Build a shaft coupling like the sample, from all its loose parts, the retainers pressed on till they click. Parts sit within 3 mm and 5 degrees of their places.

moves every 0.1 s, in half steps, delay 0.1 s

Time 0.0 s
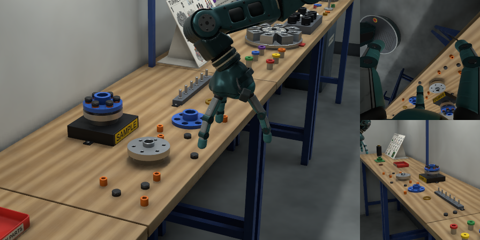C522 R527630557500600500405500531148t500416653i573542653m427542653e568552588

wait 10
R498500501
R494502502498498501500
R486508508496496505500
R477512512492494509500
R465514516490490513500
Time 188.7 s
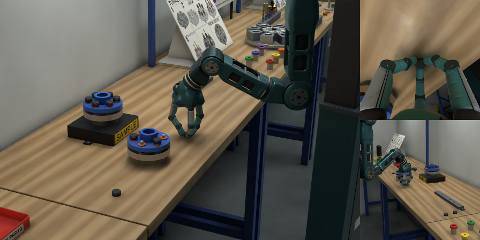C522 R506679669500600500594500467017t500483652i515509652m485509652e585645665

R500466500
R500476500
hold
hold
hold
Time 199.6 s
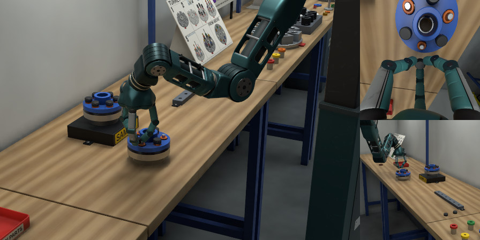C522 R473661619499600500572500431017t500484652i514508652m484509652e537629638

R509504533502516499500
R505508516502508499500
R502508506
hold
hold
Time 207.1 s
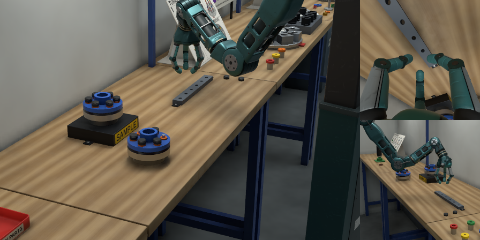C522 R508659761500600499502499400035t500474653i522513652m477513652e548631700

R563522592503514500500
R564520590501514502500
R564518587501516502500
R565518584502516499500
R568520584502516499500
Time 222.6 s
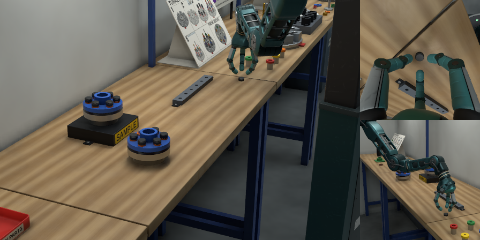C522 R561674804499600499490499401035t500474653i523513653m478513652e570624722

hold
R500500500
R500502500
R499510498
R497520500
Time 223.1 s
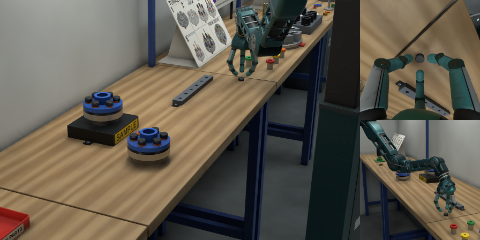C522 R561675804500600500489500401035t500474653i523513653m478513652e570624721

R496526498
R499526498t500503500i497498500m501499501
R499520498t500506500i495497500m503498501
R500510500m504498500
Rt500506500i495497500m505497500
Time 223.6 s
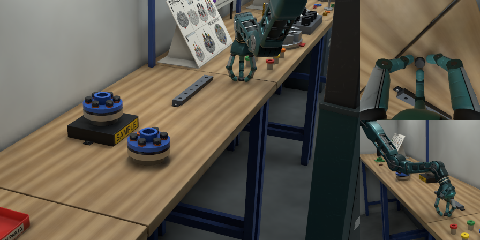C522 R560681804500600500489500401030t500478653i520511653m479512653e570624721

Rt500506500i495497500m505497500
Rt500506500i495497500m504497500
Rt500506500i495497500m505497500
Rt500503498i496498498m504497498
Rt500507495i490494494m510494494
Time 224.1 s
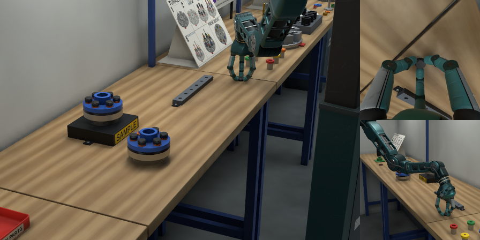C522 R560681804500600500489500401019t500484654i516509654m483510654e570624721

R502502499t500511493i485491490m516491490
R500496500t500512494i485491491
R500486500m515492492
R499476498
R499466498
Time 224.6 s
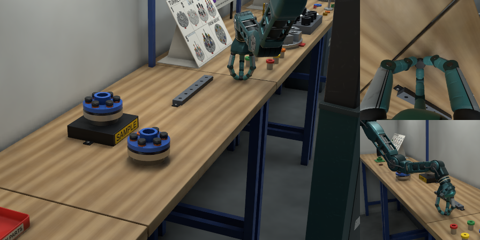C522 R560679804500600500489500401017t500484652i514508652m484509652e570624721

R500462500
R500474503
hold
hold
R490482483
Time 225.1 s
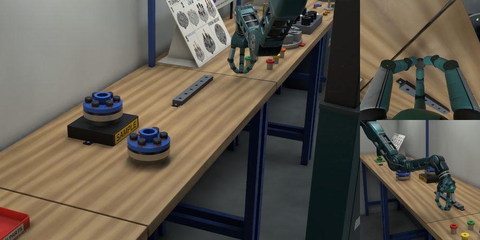C522 R560673804500600500489500401017t500484652i514508652m484509652e570624722

R480466463500502500500
R465466436
R455472416
R447478405
R445480402
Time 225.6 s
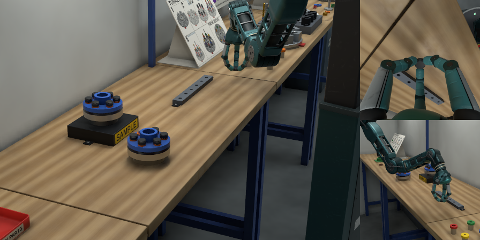C522 R552666789500600501488501401017t500484652i514508652m484509652e567630713

R443482400497498500500
R446484400497494500500
R445486399497492500500
R445486396497492500500
R448486397498492501500
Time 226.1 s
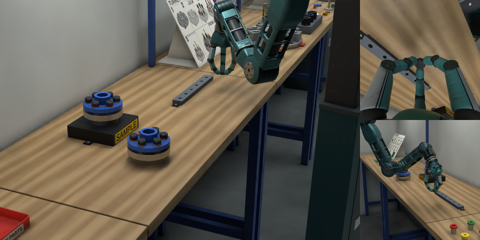C522 R537661763500600500492500400017t500484652i514508652m484509652e563638697

R451488397500490500500
R448490399499486498500
R443492400497484500500
R443496403497484500500
R446498403497482500500
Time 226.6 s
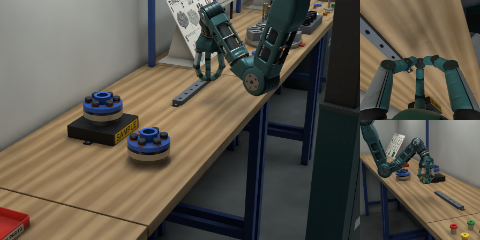C522 R523658736500600501504501400017t500484652i514508652m484509652e562642683

R447496402497480500500
R447494402498478501500
R446492400498478501500
R446494400497476500500
R445494399498476501500
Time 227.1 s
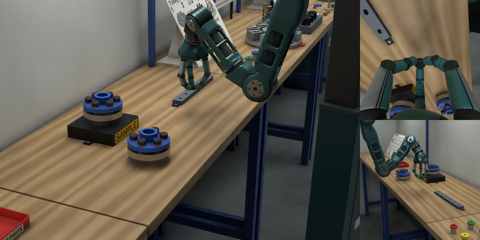C522 R509657710500600501522501403017t500484652i514508652m484509652e560643674

R445498399498476501500
R445500399498478501500
R445502399497478500500
R445500396497480500500
R444498397498480501500
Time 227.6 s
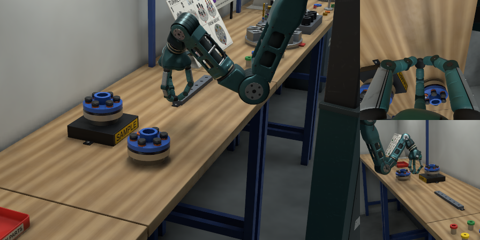C522 R495657683500600500542500409017t500484652i514508652m484509652e554642666

R443500400498482501500
R445502402498484501500
R446504403498486501500
R449506404498488501500
R455510416
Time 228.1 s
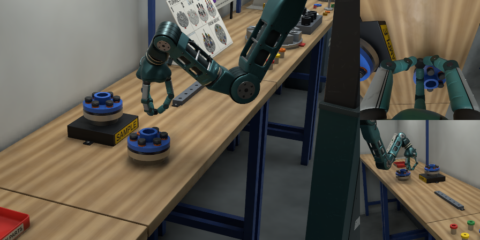C522 R480657656500600500555500417017t500484652i514508652m484509652e544637656

R462514431
R473516453
R484516472
R494514489i487492493m514490492
R498510497500502500500m514490492
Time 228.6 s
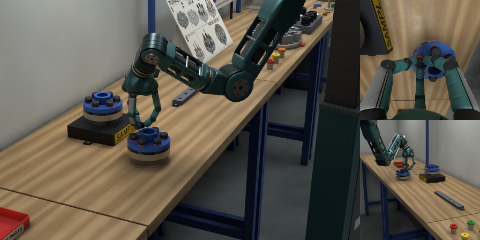C522 R473661642500600500557500418017t500484652i514508652m484509652e538633649

R500506500m514490492
Ri487492493m514490492
Ri487492493m514490492
Ri487492493m514490492
R501500502i487492493m514490492
R501502502i487492493m514490492
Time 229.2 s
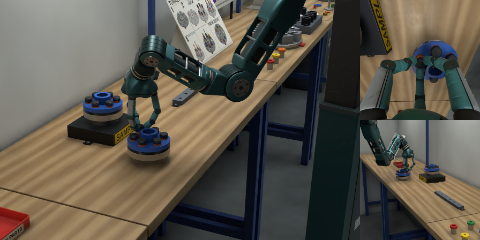C522 R472662642500600500556500417017t500484652i514508652m484509652e538633649

R501504502i487492493m514490492
R500506500i487492493m514490492
R498508501i487492493m514490492
R500508500i487492493m514490492
R500506500i487492493m514490492
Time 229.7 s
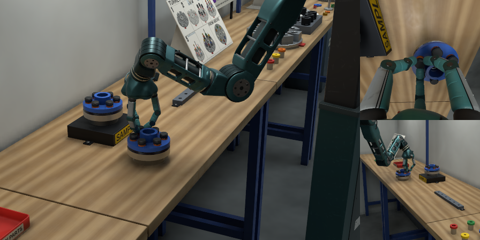C522 R472664643500600500556500417017t500484652i514508652m484509652e538633649

Ri487492493m514490492
R500502500i487492493m514490492
Ri487492493m514490492
Ri487492493m514490492
Ri487492493m514490492
R500502500i487492493m513490492
R500504500i487492493m513489492
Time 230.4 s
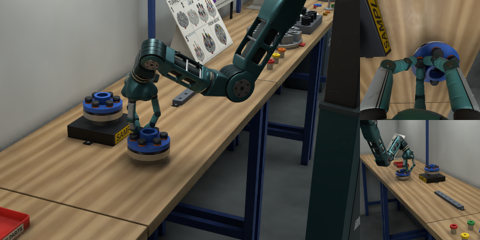C522 R472664642500600500556500417017t500484652i514508652m484509652e538634649

R502508499i487492493m513489492
R500510500i487492493m513489492
R500514500i487492493m513490492
R500514500i487492493m513489492
R502514499i487492493m513490493
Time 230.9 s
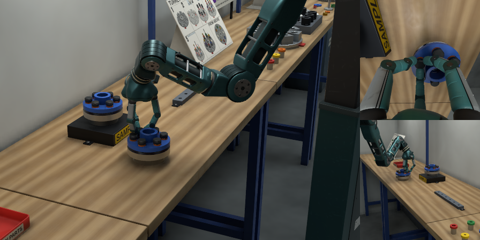C522 R472665642499600500556500417017t500484652i514508652m485509652e539634649

Ri488492493m513490493
Ri488492493m513490493
Ri488492493m513489492
Rt500509496i491494495m510492495
R502512499t500503499i497498499m503497499
R502508499t500499500i501500500m499500500
R500506500t500499500i501501500m499501500
R500504500t500498500i502501500m499501500
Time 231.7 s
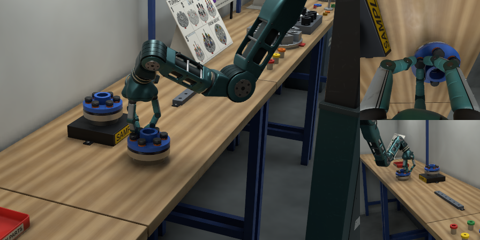C522 R472665642499600500556500417019t500483652i515508652m484509652e539634649

R500502500
R500500500
R500498500m499501500
R502494499t500498500i502501500m497502500
R502488499i503502500m496502500
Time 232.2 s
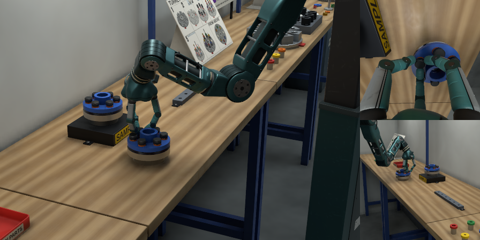C522 R472665643500600500556500417022t500481652i516509652m483510652e539634649

R500484500i502501500
R498478501t500498499i502501500m499500500
R500474500500498500500t500496500i503502501m499501501
R500468500500490500500t500491500i508504501m494503501
R502464496500480500500t500486501i512507501m489506501
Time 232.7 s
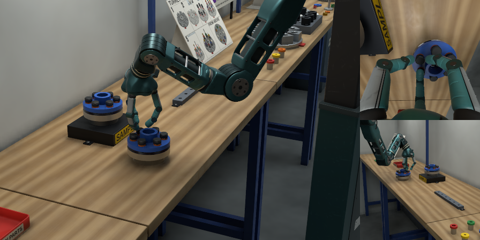C522 R472660642500600500556500417029t500477652i519511652m480512652e537633649

R507458492500472500500t500483500i515509500m485509500
R514454485500466500500t500482500i516509500m484510500
R516452478500462500500t500482500i517510500m483510500
R518454474500460500500t500482500i517510500m483510500
R518462474499460498500t500482500i517510500m483510500
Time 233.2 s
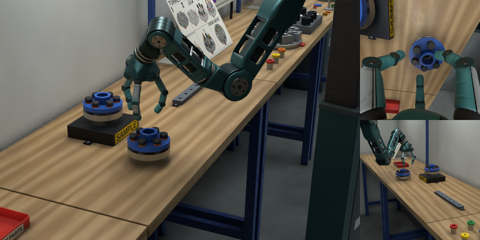C522 R475649639500600500576500435074t500454653i539522653m461522653e536632647

R517474480499464498500t500482500i517510500m483510500
R514486485500470500500t500487499i512507499
R510494487500478500500m493504499
R507498492
Rt500499500
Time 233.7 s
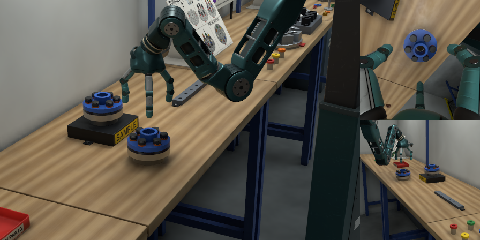C522 R479643634500600500592500460122t500430652i560535653m440535653e537632646

hold
R500500500500500500500
hold
R500500500
hold
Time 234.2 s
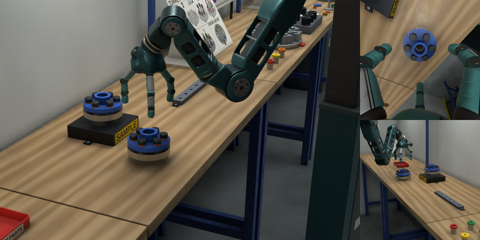C522 R479642634500600500592500461124t500429652i561535652m439535652e537632646

hold
hold
hold
hold
hold
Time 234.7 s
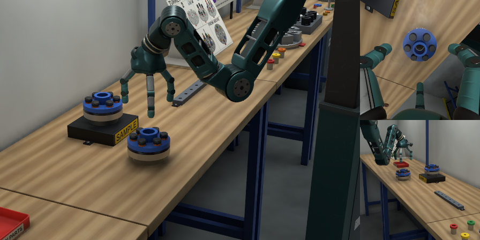C522 R479643634500600500592500461124t500429652i561535652m439535652e537632646

done
